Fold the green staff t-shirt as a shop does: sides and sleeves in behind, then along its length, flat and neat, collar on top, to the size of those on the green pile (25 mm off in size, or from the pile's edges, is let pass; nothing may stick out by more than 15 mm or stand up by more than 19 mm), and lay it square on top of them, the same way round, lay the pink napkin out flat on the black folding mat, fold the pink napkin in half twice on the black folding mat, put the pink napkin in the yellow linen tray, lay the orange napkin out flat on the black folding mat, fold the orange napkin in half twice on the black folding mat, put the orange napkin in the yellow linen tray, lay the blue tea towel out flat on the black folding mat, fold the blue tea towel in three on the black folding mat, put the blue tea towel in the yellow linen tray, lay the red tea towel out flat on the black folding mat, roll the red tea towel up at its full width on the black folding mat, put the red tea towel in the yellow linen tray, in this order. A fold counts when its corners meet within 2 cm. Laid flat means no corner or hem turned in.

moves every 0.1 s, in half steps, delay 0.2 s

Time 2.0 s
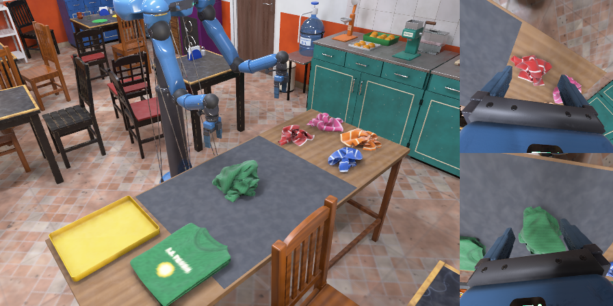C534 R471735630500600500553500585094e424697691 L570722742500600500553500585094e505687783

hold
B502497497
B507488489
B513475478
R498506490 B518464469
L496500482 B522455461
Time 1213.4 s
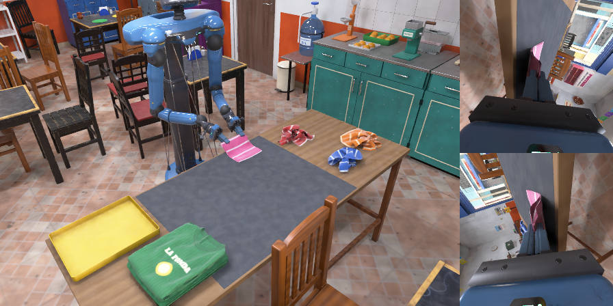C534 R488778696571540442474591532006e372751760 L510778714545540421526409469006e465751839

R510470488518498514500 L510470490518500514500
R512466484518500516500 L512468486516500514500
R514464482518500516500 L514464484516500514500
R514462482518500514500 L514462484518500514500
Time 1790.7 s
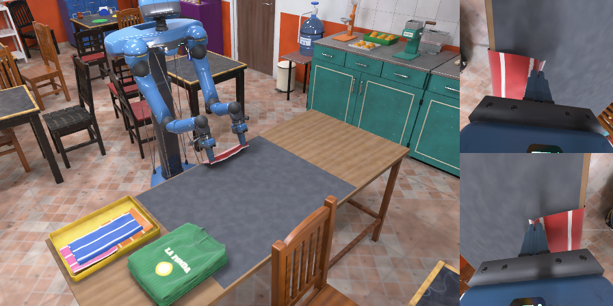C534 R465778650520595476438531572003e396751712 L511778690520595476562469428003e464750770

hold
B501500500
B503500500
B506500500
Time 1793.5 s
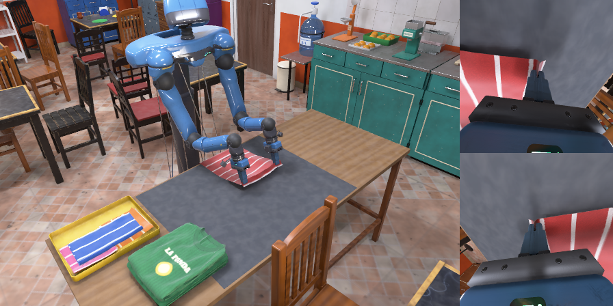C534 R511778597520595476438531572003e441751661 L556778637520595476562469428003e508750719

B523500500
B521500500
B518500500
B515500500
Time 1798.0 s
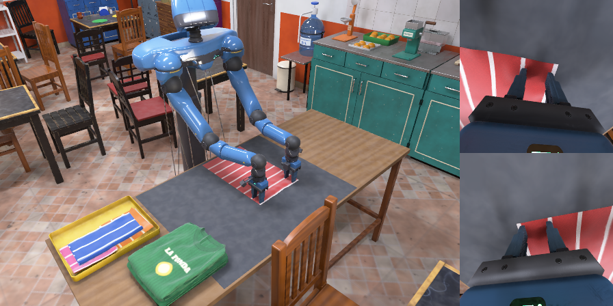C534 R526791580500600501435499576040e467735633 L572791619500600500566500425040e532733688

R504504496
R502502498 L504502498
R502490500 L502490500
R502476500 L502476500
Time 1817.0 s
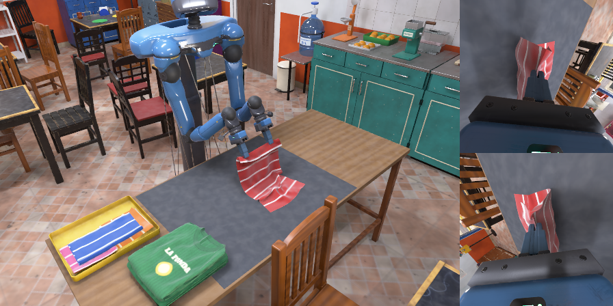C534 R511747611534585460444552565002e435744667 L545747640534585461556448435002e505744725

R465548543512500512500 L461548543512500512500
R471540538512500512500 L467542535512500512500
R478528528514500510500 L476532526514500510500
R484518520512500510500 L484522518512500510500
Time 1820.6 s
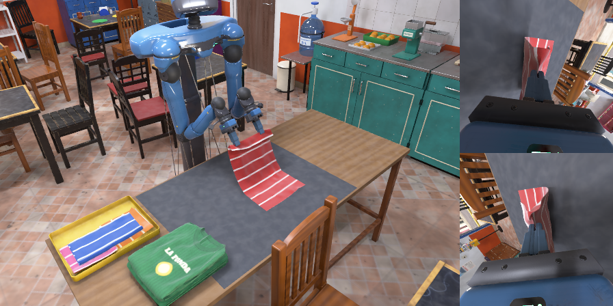C534 R502736622540579454448561560002e427746673 L535736652540579454552439440002e501746734

hold
hold
L500498500498500500500
R500500500
R500502500
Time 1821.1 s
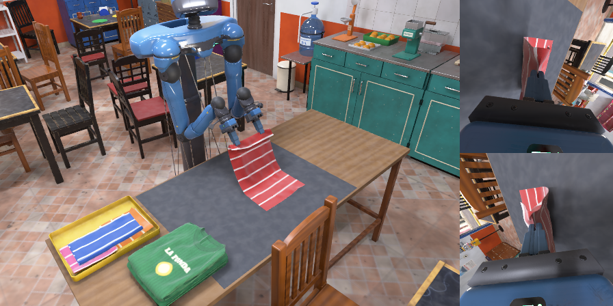C534 R502735622540579454448561560002e427746673 L535736651540579454551439440002e501746735

hold
hold
hold
hold
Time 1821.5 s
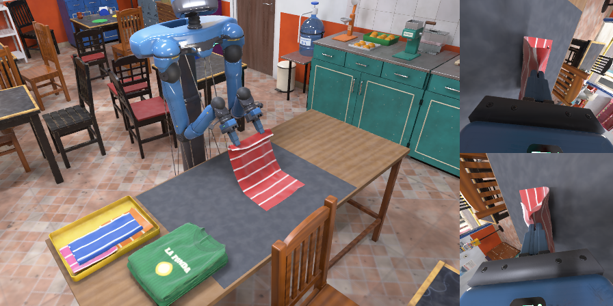C534 R502736622540579454448561560002e427746673 L535736651540579453552438440002e501746735

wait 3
R492512506504500504500 L492512508506500504500
R484526516510500510500 L484526516512500510500
R474542526514500512500 L474542526514500512500
R467554531514500512500 L467552531514500512500
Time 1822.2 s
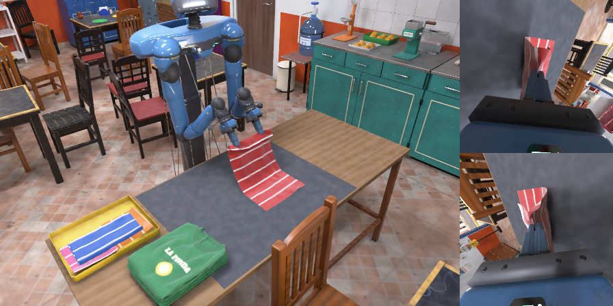C534 R501738623538581456447559561002e427746673 L534738653538581456553442438002e501746735

R467558531514500512500 L467554531514500512500
R470558530514500512500 L472554530514500512500
R474558524516500512500 L476558524516500512500
R480560520516500514500 L480562520516500514500
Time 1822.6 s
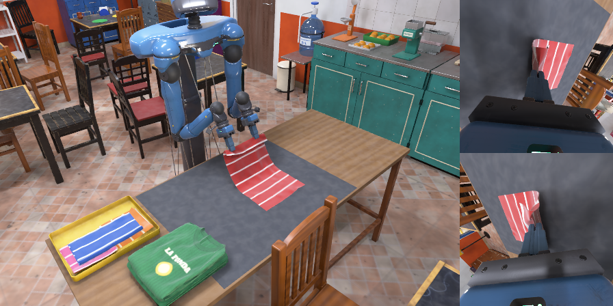C534 R494749630531588465442547567002e420747676 L527749659531588465558453433002e499747741

R484560518516500514500 L484560518516500514500
R486556516516500514500 L488558518516500514500
R488544514518500514500 L490544516516500514500
R492530512516500514500 L492530512514500514500
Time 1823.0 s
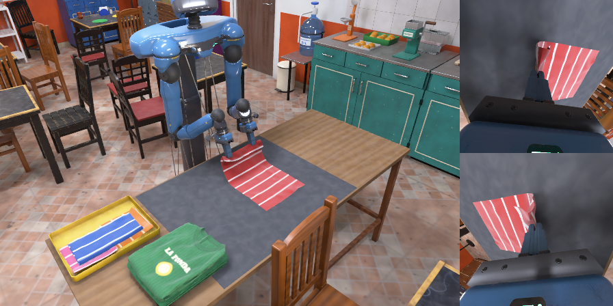C534 R490763634521595475438532572002e415747678 L523763663522595476562468428002e499747746

R496516506 L496514506510500508500
R498506502504500502500
hold
hold
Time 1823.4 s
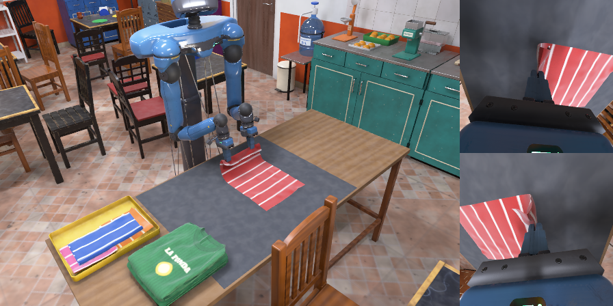C534 R489769636514598484436521574002e416747678 L522769665514598484564479426002e499747745

R500498500
L500500500
hold
hold
hold
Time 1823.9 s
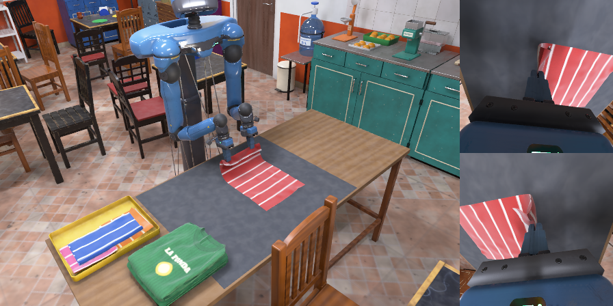C534 R488769636514598485436521574002e416747678 L522769666514598485564479426002e499747745

R500500500
L500500500
Re494486502 L500502500e498486506
R500500500e490476506 Le498476512
Re488470506 Le498470514
Re486468506 Le498468514
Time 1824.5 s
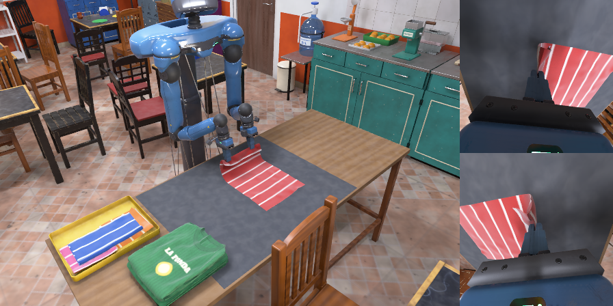C534 R489769636514598485436521574002e416746678 L522769665514598485564479426002e499746745

Re486464508 Le498464514
Re486460506 Le496462516
Re488458506 Le498460514
Re488458506 Le498460512
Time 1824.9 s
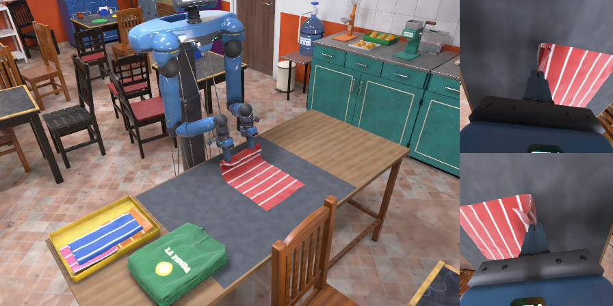C534 R489769636514598485436521574002e413739679 L522769665514598485564479426002e498739748

Re490460506 Le498460512
Re492462504 Le498462510
Re494466504 Le498466508
Re494472502 L500498500e498472506
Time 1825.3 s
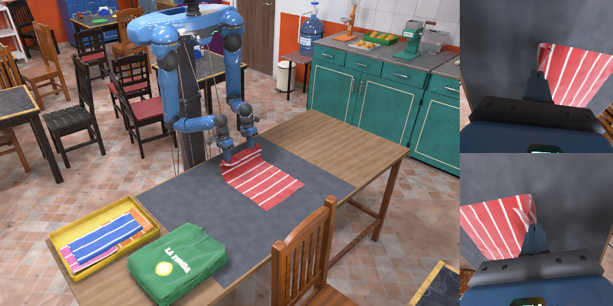C534 R489769636514598485436521574002e411729680 L522769665514598485564479426002e498730751

Re496478502 Le500478504
R500498500
Re500492500 Le500492502
hold
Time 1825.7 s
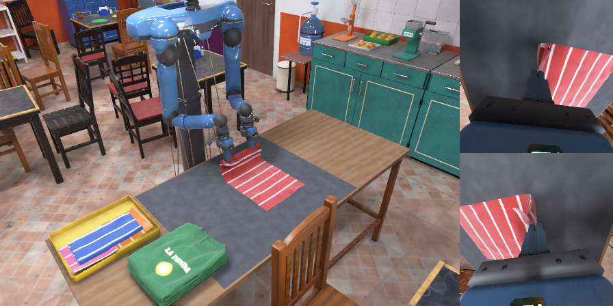C534 R489769636514598485436521574002e410723681 L522769665514598485564479426002e497723752

hold
hold
hold
hold
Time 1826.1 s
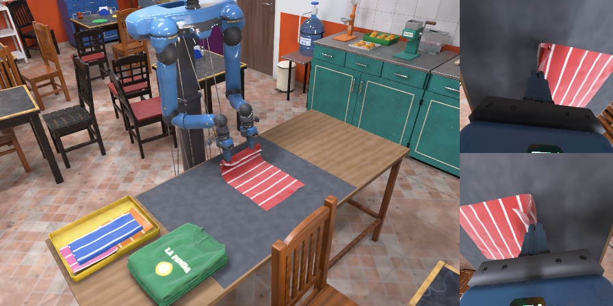C534 R489769636514598485436521574002e409722681 L522769665514598485564479426002e497722752

hold
R498500500506500508500 L498500502508500508500
R498504500514500514500 L498504502514500514500
R500508500518500514500 L500508498518500516500
R502510498518500514500 L502510498518500514500
R504510496518498516500 L504510496518500514500
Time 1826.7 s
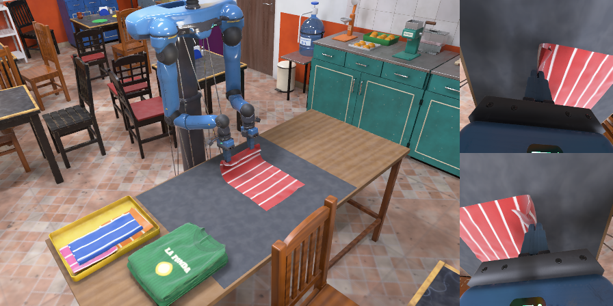C534 R488770636508599491435512575002e413722679 L522770666508599491565488425002e498722749

R504512498518498516500 L504512496518500516500
R504512498516500514500 L504512496518500516500
R504512498516500514500 L502512496516500514500
R504512498518500516500 L502512496516500514500
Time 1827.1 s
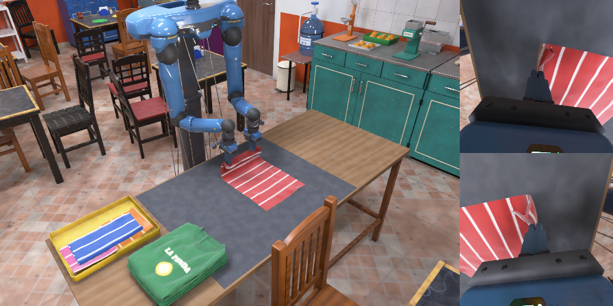C534 R489772636496600505434494575002e422722674 L522772665496600505565506425002e501722739

R504510498518500516500 L502510498518500514500
R502506500516500514500 L500506500518500516500
R500504502516500514500 L500502500516498514500
L500500502510500508500
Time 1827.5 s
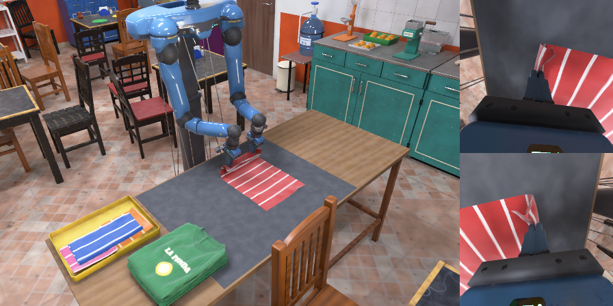C534 R490775635485597518436477573002e430721669 L523775664485597518564523426002e504720730

hold
R498498502500500500500 L498498502500500500500
L498498500
hold
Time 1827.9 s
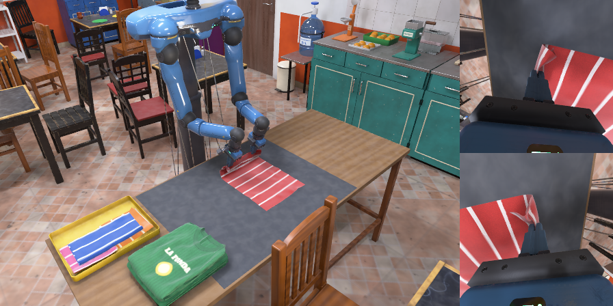C534 R490775635480595523437470572002e435720666 L523775664480595524562531428002e507719725

hold
R500508500506500504500 L502506498504500504500
R500514500510500508500 L502512498508500508500
R502516498510500510500 L504518498510500510500
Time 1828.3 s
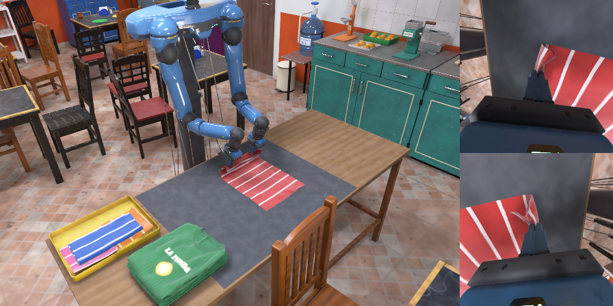C534 R490776636480595523437469572002e434720666 L523775664479595524562532428002e507719725

R502518496510500508500 L504520496510500508500
R502516494510500508500 L504516494510500508500
R504514494508500508500 L504514494510500508500
R506510492508500506500 L504512494508500506500
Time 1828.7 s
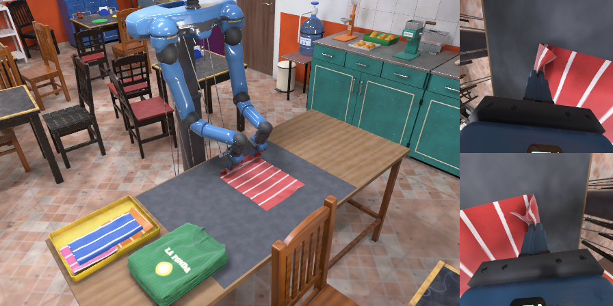C534 R490780635473591531440459569002e439718662 L523779664473591531560541431002e509717720

R508508492508500506500 L506510494508500506500
R508508490506500506500 L508508492506500506500
R510508488504500504500 L510506488504500504500
R512508488504500504500 L510506488504500504500
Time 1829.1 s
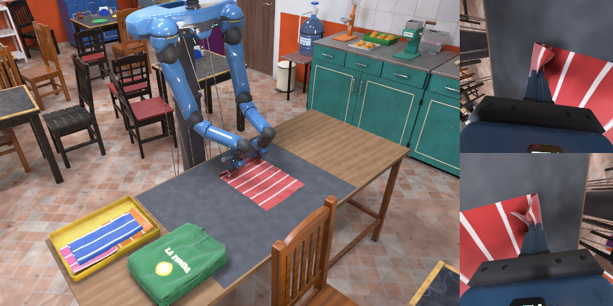C534 R492782633468587537442451566002e445716657 L525782662468587537557549434002e513714713

R510506490504500504500 L510506488504500504500
R508504492504500504500 L508504492504500504500
R504502494504500504500 L504500494504500504500
hold
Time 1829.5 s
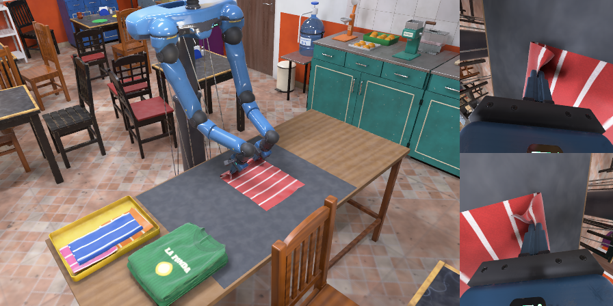C534 R494784631465585540444447564002e451712653 L527784659465585540555553436002e516710707

R500498500
L500500502
hold
hold
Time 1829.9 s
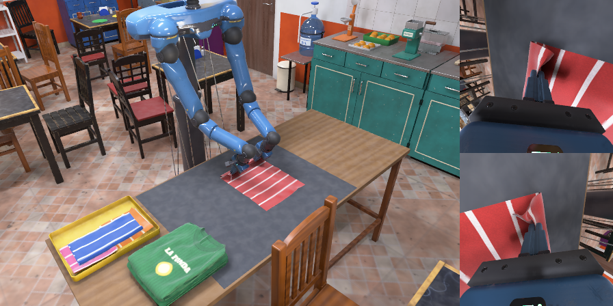C534 R494784630464584541445446563002e453711651 L527784659464584541555554436002e518709704

hold
hold
hold
R502500496 L502500498
R506500492 L506500494
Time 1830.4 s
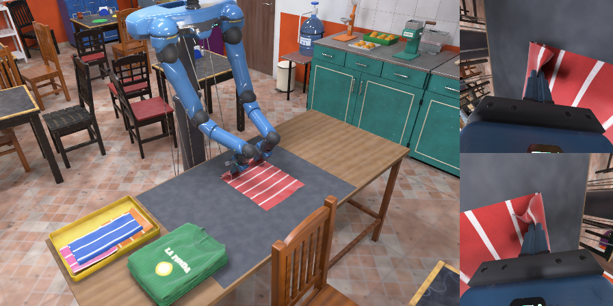C534 R494784630464584541445446563002e453711651 L527784659464584541555554436002e518709704

R508500490 L508502490
R510502490 L510502490
R512506490 L510504490
R512506490498500498500 L510506488500500498500
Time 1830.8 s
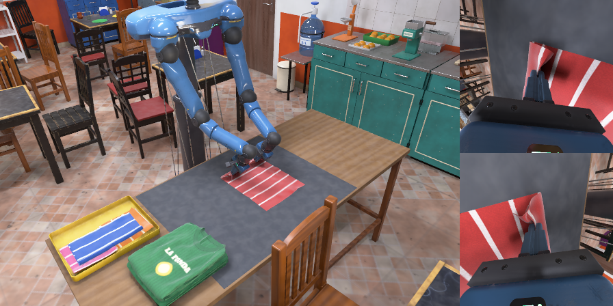C534 R495784629464584541445446563002e455709650 L528784658464584541555555437002e519707702

R508506490 L508508492498500498500
R504506494498500498500 L506508492
R502502498
hold
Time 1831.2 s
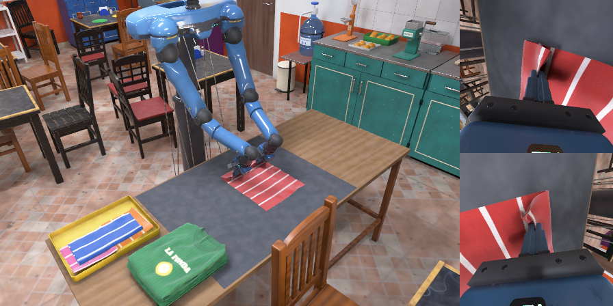C534 R498786627465585540444447564002e458707647 L531785655465584541555554436002e521704699

R502500500
hold
hold
R500502498498500498500 L502502498498500498500
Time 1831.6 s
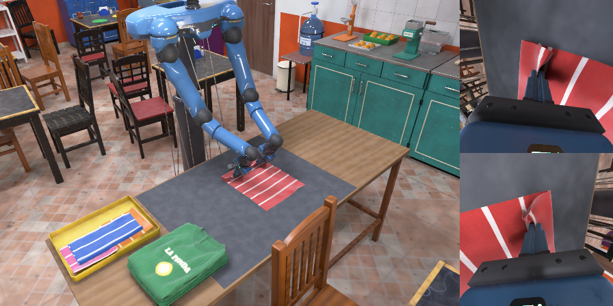C534 R498786626465585540444447564002e458707647 L531786655465585540555553436002e521703698

R502504496496500496500 L504504496496500496500
R504504494496500496500 L504504496494500494500
R504504496496500496515 L504502496494500494515
R500502498496500498507 L502502498498500498507
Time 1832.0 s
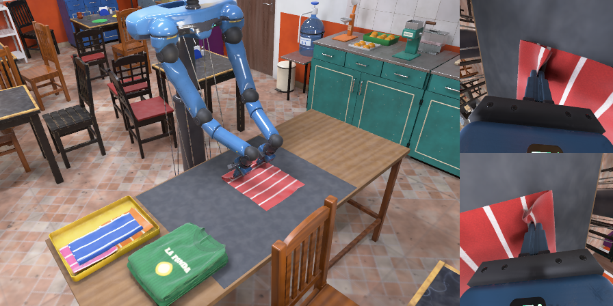C534 R498787626467586538443449565002e458707647 L531787655466586539556552435002e521704698

R498500502498500498513 L500498500500500500513
R496498504 L498496504
R496498506500500500518 L496498506500500500516
R496496506 L494498504
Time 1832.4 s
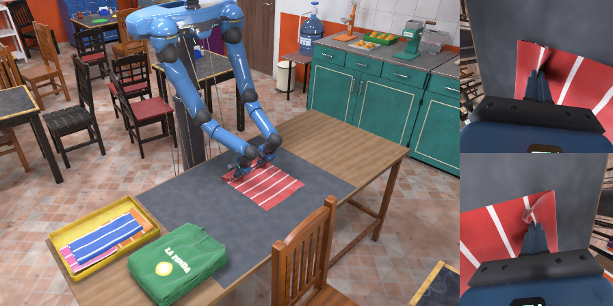C534 R499787625469588536442452566004e456708648 L532787654468587537557549434007e520705700

R496496504 L494496504
hold
R498498500
R500496500 L502496498
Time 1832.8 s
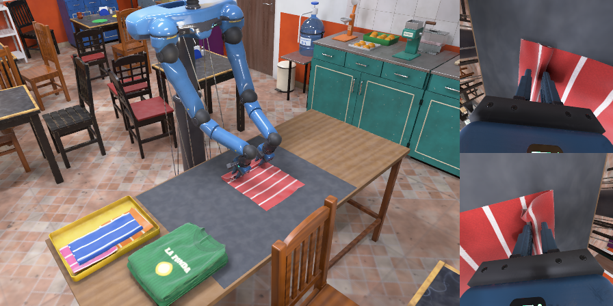C534 R498787626469588536442452566022e455709650 L531786655468587537557549434023e519707701

R502494498 L504494496
R506488494 L504490494
R506484492 L506486492
R504482492 L506482492
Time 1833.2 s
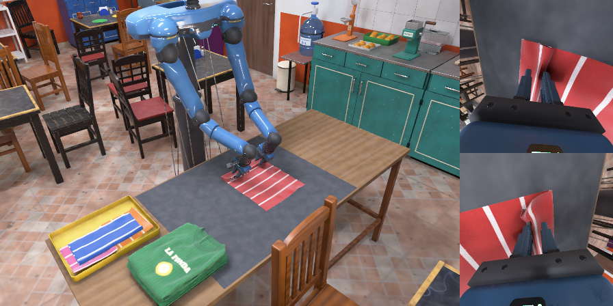C534 R498786626469588536442452566022e455709650 L531786655468587537557549434023e519706701

R504480494500500500504 L504480496498500498504
R506476494494500494500 L504476496494500494500
R506470494488500490500 L506474496488500490500
R504468496484500488500 L504470496484500486500
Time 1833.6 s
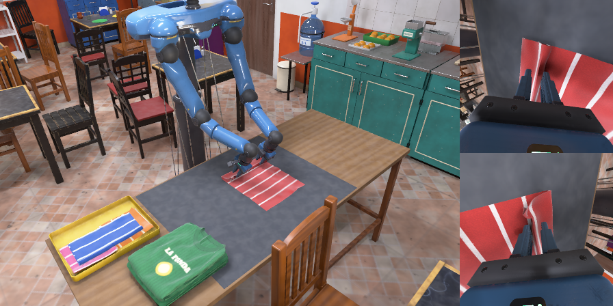C534 R499782624469588536442452566022e455709649 L533782653469588536558548434023e519706701

R506466498484500486500 L502468496484500486500
R504474496484500486500 L504472496484500486500
R502484494484500488500 L504480494486500488500
R502492496492500492500 L502490496492500494500
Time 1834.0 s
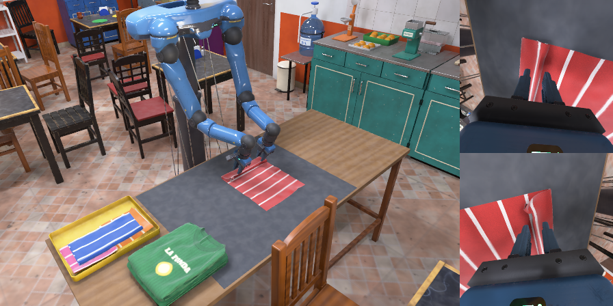C534 R501775623477594526438465571026e449713654 L534776652477594527562535429027e515712709

hold
R500500498500500500500
R500500500
R500500502500500500512 L500500500498500498512
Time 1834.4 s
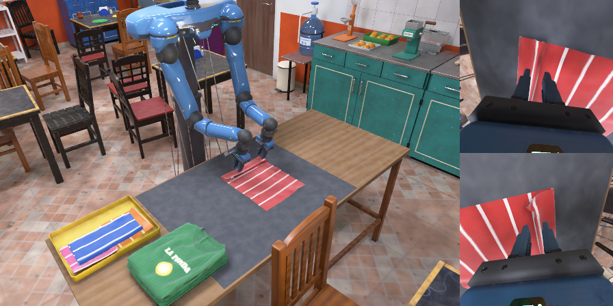C534 R501773622483597520436474573026e445715657 L534773651483596520563526427027e513714713

R498502504496500496500 L496502502494500496500
R496504508490500492524 L492504504492500492524
R492508514490500492500 L488510508490500490500
R490512520490500492535 L486512510490500492526
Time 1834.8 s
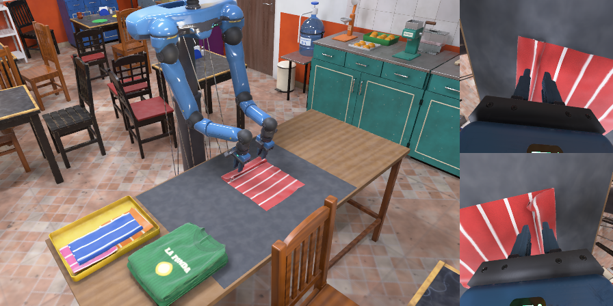C534 R501773622484597518436476573026e445716658 L534773651484597518564524427027e512715714

R490516522490500490500 L482516512490500492500
R488520522490500490518 L480518514490500492512
R486522522490500492500 L480520514490500492500
R488522520490500492512 L482520512490500490512
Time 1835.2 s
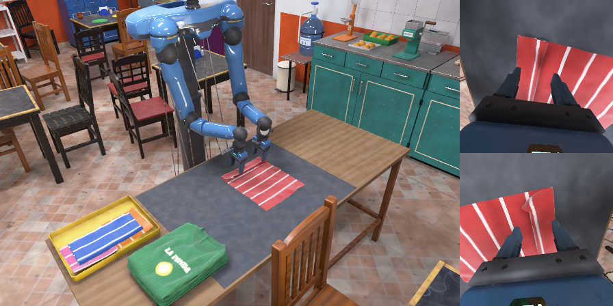C534 R499776626491599510435486575062e437719664 L531776653491599511565514425062e508718722

R492520514490500490500 L486522510490500490500
R494520510490500492500 L492520506490500492500
R496520506494500496500 L496518504494500496500
R498518502498500498500 L498520504
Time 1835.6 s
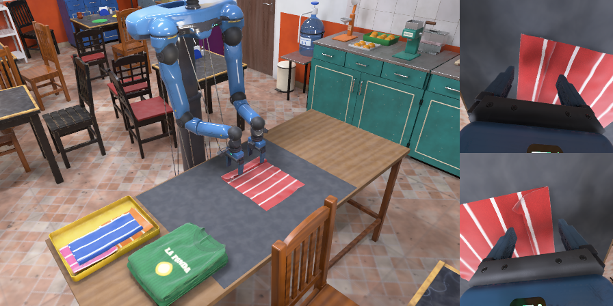C534 R497780630498600503434497575086e429721670 L527780656498600503566504425086e504720730

R498520500 L498520500
R498520502 L498518500
R500518502 L500516500
R498514502 L500514502
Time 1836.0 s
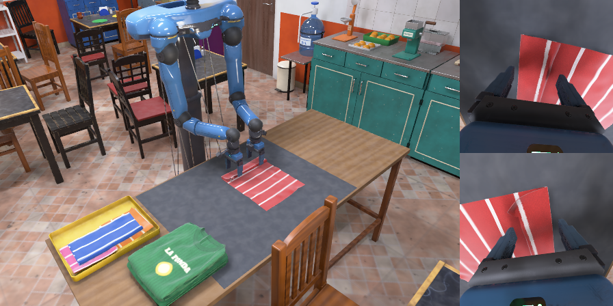C534 R496785631500600500434500575086e427722671 L527785656500600501566501425086e503721732

R500512500 L500512500
R500510500 L498510500
R500508500 L498508500
R500508500 L500506500
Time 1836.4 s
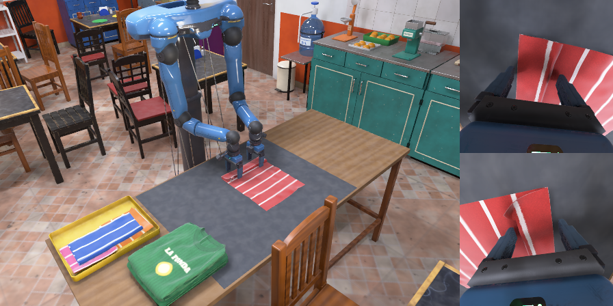C534 R496788631500600500434500575086e427722671 L526788656500600501566501425086e503721732

hold
R500500500500500500492 L500500500498500500492
R498498502
R498498504500500500486 L498500502500500500486
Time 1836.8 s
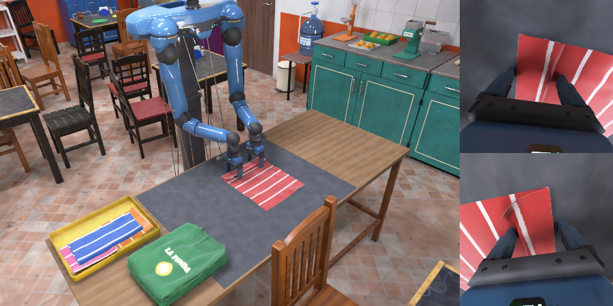C534 R496790631500600500434500575086e427722671 L526790656500600501566501425086e503721732

R496500504 L496498504
R496500504500500500491 L496498506500500500492
R496498506 L496500506
R496498506500500500494 L494500506500500500494
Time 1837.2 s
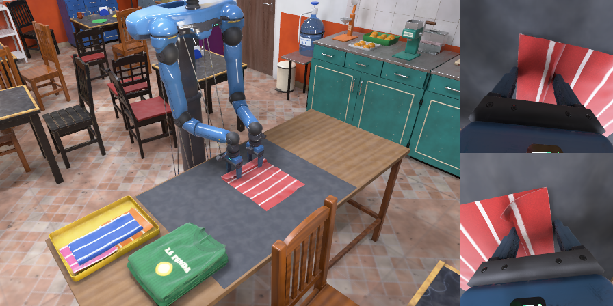C534 R496790632500600500434500575072e427722672 L526790657500600500566500425072e503721733

R494500506 L494500506
R494500506500500500495 L494500506500500500495
R496500504 L496500506
R496500504500500500495 L496500504500500500494
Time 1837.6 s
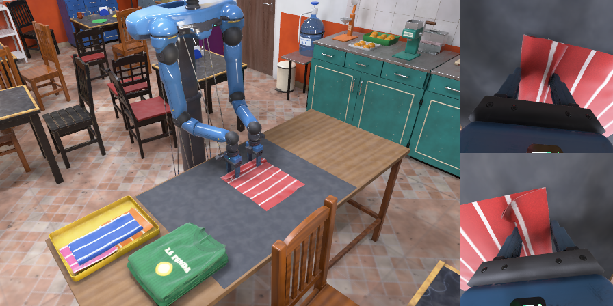C534 R494790633500600500434500575060e425722672 L525790658500600500566500425060e502721734

R496498506 L496500504500500500495
R496498506500500500496 L496500506500500500497
R496500504
R498500504 L496500504500500500497
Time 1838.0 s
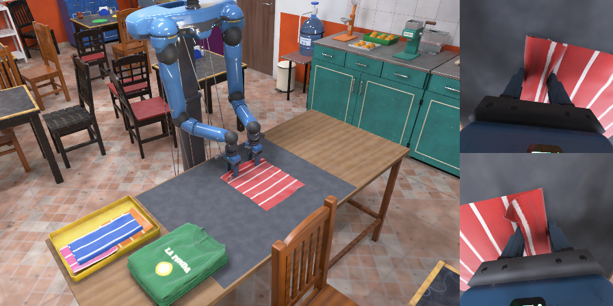C534 R494790634500600500434500575050e424722673 L524790659500600500566500425049e502721735

R498500504 L496500504
hold
hold
hold
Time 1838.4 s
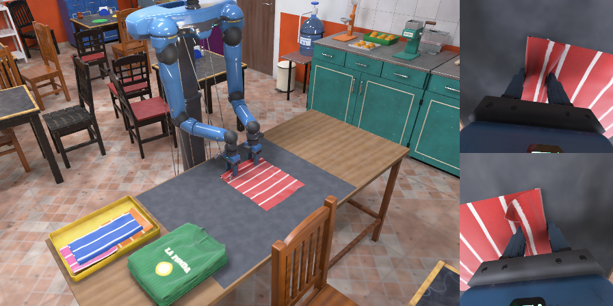C534 R493790635500600500434500575046e423722674 L523790660500600500566500425046e502722736

hold
R498500498 L500500502
R496500496 L502500504
R492500494 L508500508
R488498492 L510500510
R486500490 L512500510
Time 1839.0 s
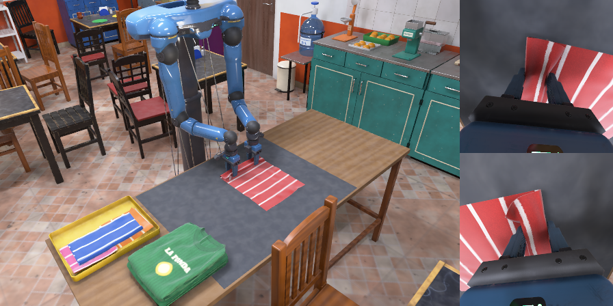C534 R492790635500600500434500575046e423722674 L523790660500600500566500425046e501722737

R486500488 L512500510
R486500490 L512500510
R488500492 L510500508
R492500492 L508500506
